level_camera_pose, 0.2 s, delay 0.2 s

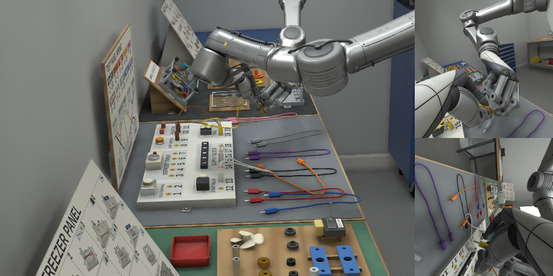R 123 595 1851, -69 70 -17, 25 1 -97, 13, tips 16 30 122, 18 71 124, 6 47 80, -11 44 71. L 111 577 1846, 46 87 14, -21 27 -94, 0, tips 17 -39 134, 17 -60 136, 7 -49 68, -11 -46 60. Base. Camera 734, -2 34 94, 100 5 0
R531649713431570483525501403013t500500500i500500500m500500500r500500500 L528644712546587514479527406000t500500500i500500500m500500500r500500500 B500500500

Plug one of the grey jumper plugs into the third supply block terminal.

R538645715433572482526500403012t500499500 L521639710540590517485524404000t505464482i508537479r500501501
